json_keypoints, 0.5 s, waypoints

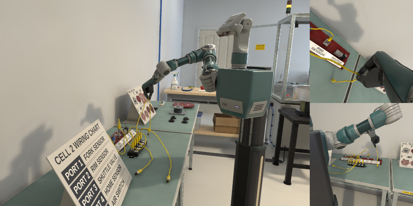R 198 -574 271, -20 -16 -97, 63 -78 0, 0, tips 15 41 124, 17 51 125, 7 45 63, -10 43 56, -22 42 51. Base. Camera 1013 788 535, -53 -83 -18, -85 53 3
{"arm": {"points": [222.0, -555.3, 386.8, 192.2, -566.5, 270.7, 204.7, -582.1, 270.6], "thumb": [14.8, 41.0, 124.2], "index": [16.7, 51.0, 125.5], "middle": [6.6, 44.8, 63.0], "ring": [-10.0, 43.5, 55.7], "little": [-21.7, 41.9, 50.6]}, "base": [0.0, 0.0, 0.000]}

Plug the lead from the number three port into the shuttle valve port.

{"arm": {"points": [234.5, -542.8, 322.1, 201.1, -546.0, 206.5, 209.5, -564.2, 206.3], "thumb": [20.5, 79.0, 102.0], "index": [25.5, 12.4, 100.9], "middle": [6.6, 44.9, 62.9], "ring": [-10.1, 43.7, 55.5], "little": [-21.2, 41.4, 51.3]}, "base": [0.1, 0.0, 0.000]}
